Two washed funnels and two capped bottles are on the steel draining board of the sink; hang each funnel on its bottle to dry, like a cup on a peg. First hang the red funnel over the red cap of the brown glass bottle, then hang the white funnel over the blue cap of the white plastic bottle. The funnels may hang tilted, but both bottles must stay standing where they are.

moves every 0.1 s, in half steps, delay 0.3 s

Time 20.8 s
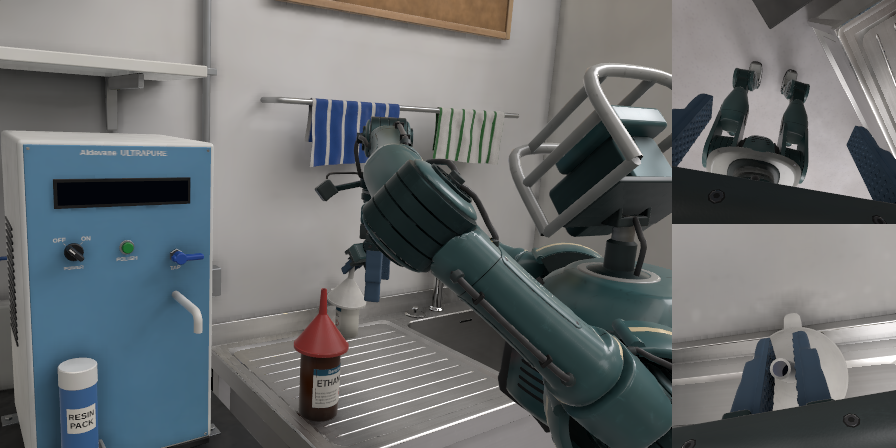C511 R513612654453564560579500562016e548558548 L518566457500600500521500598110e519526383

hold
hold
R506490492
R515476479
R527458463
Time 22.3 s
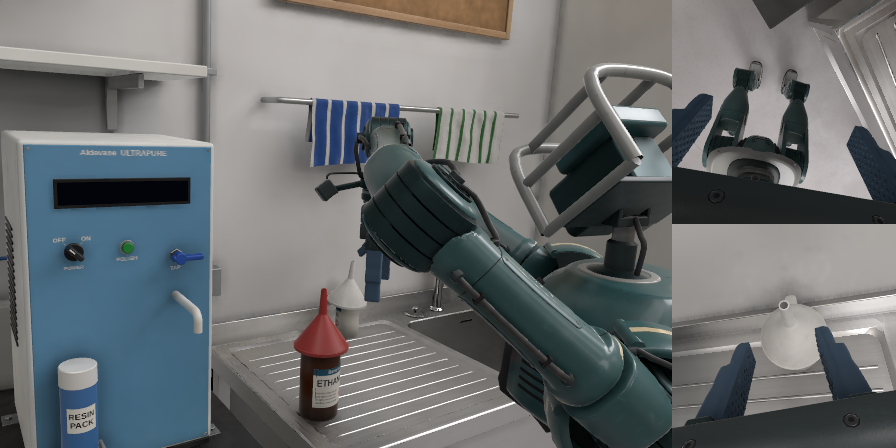C511 R527594636453564560579500562050e547536532 L518566457500600500521500598110e519526383

hold
hold
hold
hold
hold
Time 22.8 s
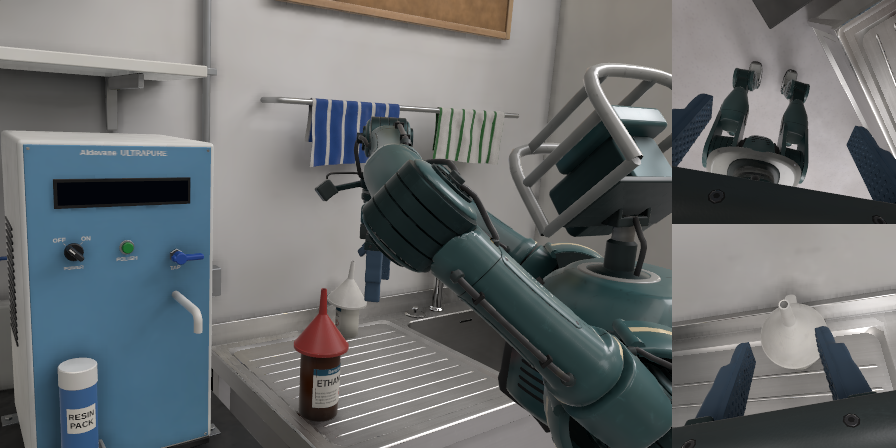C511 R526594636453564560579500562050e547535532 L518566457500600500521500598110e519526383

hold
hold
hold
hold
hold
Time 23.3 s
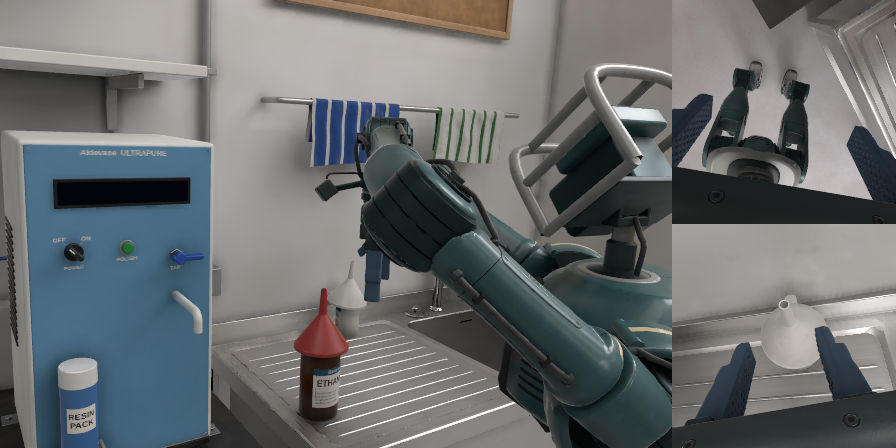C511 R526594636453564560579500562050e547535532 L518566457500600500521500598110e519526383

done
